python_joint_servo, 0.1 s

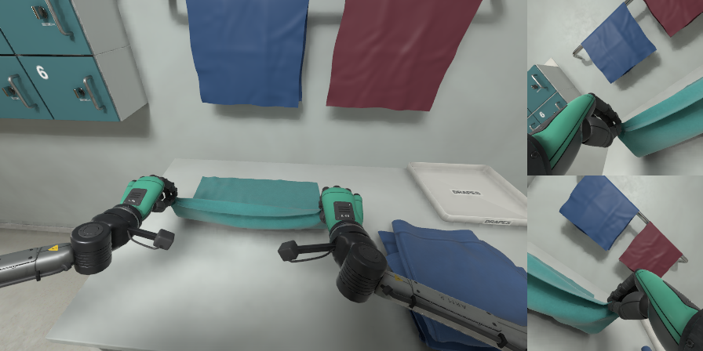R joints 44 45 -67 125 -22 -72 80, 526 -91 144, 64 0 -77, 77 0 64, 0, tips 14 42 125, 21 52 126, 3 51 126, -13 47 122, -27 49 109. L joints 58 82 -81 127 -22 -46 104, 528 282 144, 64 -1 -77, -77 0 -64, 0, tips 16 -46 122, 20 -58 126, 4 -51 124, -12 -48 122, -28 -50 110. Torso joints 264. Base. Head 6 31. Camera 135 9 531, 79 8 -61, 10 -100 -1
right.servo_j([0.773, 0.781, -1.172, 2.173, -0.390, -1.264, 1.393])
right.gripper.move(0.000)
right.move_thumb(0.014, 0.042, 0.125)
right.move_index(0.021, 0.052, 0.126)
right.move_middle(0.003, 0.051, 0.126)
right.move_ring(-0.013, 0.047, 0.122)
right.move_little(-0.027, 0.049, 0.109)
left.servo_j([1.012, 1.435, -1.405, 2.211, -0.376, -0.798, 1.816])
left.gripper.move(0.000)
left.move_thumb(0.016, -0.046, 0.122)
left.move_index(0.020, -0.058, 0.126)
left.move_middle(0.004, -0.051, 0.124)
left.move_ring(-0.012, -0.048, 0.122)
left.move_little(-0.028, -0.050, 0.110)
torso.move(0.264)
base.move(0.000, 0.000, 0.000)
head.move(0.100, 0.549)

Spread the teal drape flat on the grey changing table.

right.servo_j([0.713, 0.796, -1.201, 2.204, -0.460, -1.282, 1.424])
right.move_thumb(0.018, 0.074, 0.109)
right.move_index(0.019, 0.032, 0.117)
right.move_middle(0.005, 0.041, 0.120)
right.move_ring(-0.013, 0.048, 0.122)
left.servo_j([0.952, 1.460, -1.433, 2.242, -0.478, -0.830, 1.891])
left.move_thumb(0.018, -0.066, 0.112)
left.move_index(0.020, -0.039, 0.118)
left.move_middle(0.005, -0.045, 0.121)
left.move_little(-0.028, -0.051, 0.110)
